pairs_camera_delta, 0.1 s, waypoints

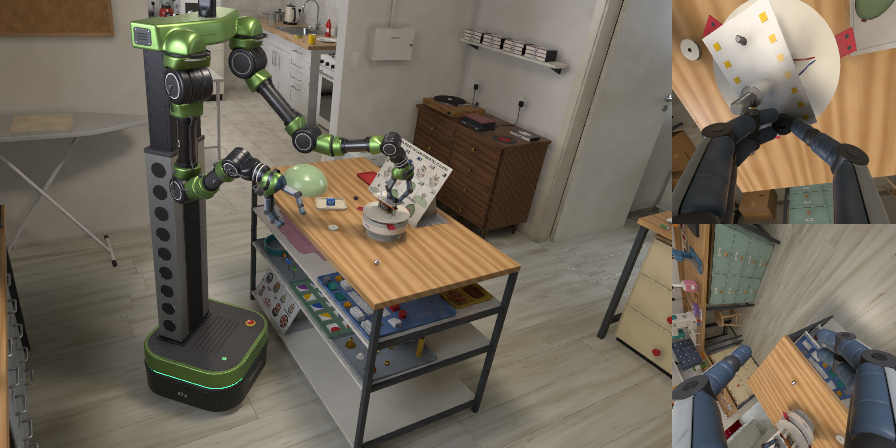R -140 -24 1662, 49 86 12, -80 39 46, 72, tips 0 -45 145, 12 44 147, -12 44 147. L 247 -105 2188, -16 88 45, 98 9 17, 13, tips 0 16 144, 12 -14 145, -12 -15 146. Base. Camera 1093, 9 -88 -47

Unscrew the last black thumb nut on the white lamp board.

R: position x=-1 y=+0 z=+0 rotation rx=+0.1 ry=-0.2 rz=-0.1 grip=+1 thumb thumb_x=+0 thumb_y=+0 thumb_z=+0 index index_x=+0 index_y=+0 index_z=+0 middle middle_x=+0 middle_y=+0 middle_z=+0 | L: position x=-1 y=-1 z=+0 rotation rx=+5.1 ry=-50.9 rz=-26.9 grip=-13 thumb thumb_x=+0 thumb_y=-20 thumb_z=-9 index index_x=+0 index_y=+14 index_z=-5 middle middle_x=+0 middle_y=+16 middle_z=-6 | base forward=+0 left=+0 turn_left=+0.0
